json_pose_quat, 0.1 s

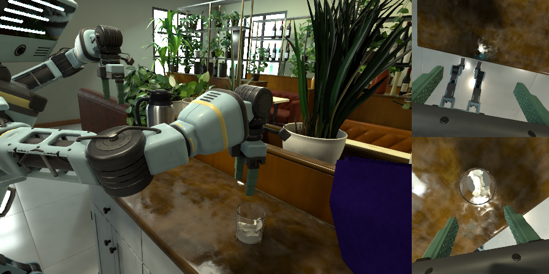R 527 -586 180, 1 1 -100, -51 -86 -1, 71. L 430 -38 324, 0 0 -100, 0 -100 0, 110. Camera 70 -921 476, 65 69 -31, 74 -68 4
{"right": {"position": [0.527, -0.586, 0.180], "rotation": [0.004, -0.965, 0.264, -0.003], "gripper": 0.071}, "left": {"position": [0.430, -0.038, 0.324], "rotation": [0.000, 1.000, 0.000, 0.000], "gripper": 0.110}}

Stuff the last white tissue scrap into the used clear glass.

{"right": {"position": [0.512, -0.576, 0.205], "rotation": [0.004, -0.964, 0.265, 0.000], "gripper": 0.104}}
